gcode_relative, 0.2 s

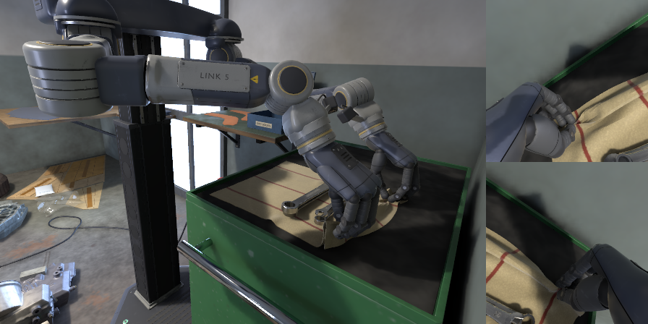R 658 -82 995, 1 8 -100, 100 0 1, 0, tips 14 40 125, 23 51 126, 4 50 125, -13 47 121, -28 49 109. L 671 130 973, 4 -9 -100, -100 0 -4, 2, tips 17 -43 120, 21 -57 123, 4 -63 123, -13 -62 122, -27 -63 109. Base. Camera 771 -475 1233, -61 71 -34, 75 66 3

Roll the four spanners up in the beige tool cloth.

T2 G91 G1 X-1.9 Y0.1 Z0.7 A0.0 B0.0 C0.0 S0.0
T2 M100 (thumb) 0.2 -1.6 -0.9
T2 M100 (index) 0.0 0.9 -0.1
T2 M100 (middle) 0.0 1.8 -0.3
T2 M100 (ring) 0.0 1.8 -0.1
T2 M100 (little) -0.1 2.5 0.0
